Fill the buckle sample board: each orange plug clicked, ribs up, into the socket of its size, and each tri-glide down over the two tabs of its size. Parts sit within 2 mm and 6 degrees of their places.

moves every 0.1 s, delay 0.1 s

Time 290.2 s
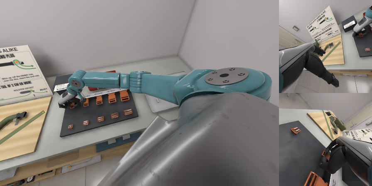C551 R401625325492600505404493473006t519532606i519561607m507545563e499576327 L385574255500600500575500434096t515512623i521394624m504394625e393575187 E451552

R501501499
R501501498
R502500497
R502500496
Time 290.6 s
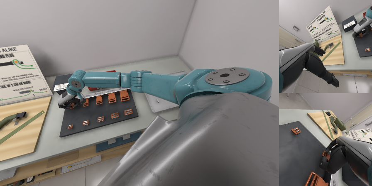C551 R402625324492600505404493473006t517532606i519562608m507545563e500576328 L385573255500600500575500434096t515512623i521394624m504394625e393575187 E451552

R502500496
R502500495
hold
hold
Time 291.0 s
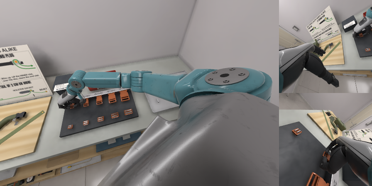C551 R402624323492600505404493474006t516532606i519562608m507545563e500576328 L385573255500600500575500434096t515512623i521394624m504394625e393575187 E451552

hold
R500501499t501503499i501495498
R500501500t501500500i500499500
R500500500t500499500i500501500
Rt500498500i500502500
